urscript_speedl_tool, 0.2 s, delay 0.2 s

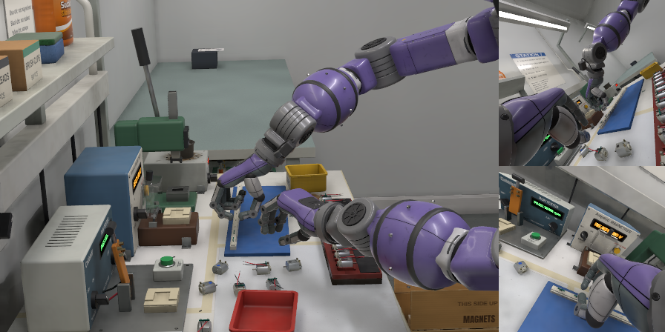R -39 526 1401, -5 99 -12, -99 -3 13, 1, tips 17 35 106, 19 59 108, 7 44 74, -10 40 66. L 43 486 1234, -45 73 51, 44 68 -59, 10, tips 15 -34 124, 21 -59 126, 4 -59 125, -12 -60 122. Base. Camera 570, -1 28 96, 100 3 0

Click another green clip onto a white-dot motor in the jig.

speedl(in_tool([-0.003, 0.001, 0.009, 0.00, 0.00, 0.00]), a=5) # right
rq_move(252) # right
set_thumb([0.000, 0.000, 0.000]) # right
set_index([0.000, 0.000, 0.000]) # right
set_middle([0.000, 0.000, 0.000]) # right
set_ring([0.000, 0.000, 0.000]) # right
speedl(in_tool([-0.001, 0.002, 0.000, 0.00, 0.00, 0.00]), a=5) # left
rq_move(228) # left
set_thumb([0.000, 0.000, 0.000]) # left
set_index([0.000, 0.000, 0.000]) # left
set_middle([0.000, 0.000, 0.000]) # left
set_ring([0.000, 0.000, 0.000]) # left
set_base([0.000, 0.000, 0.00])
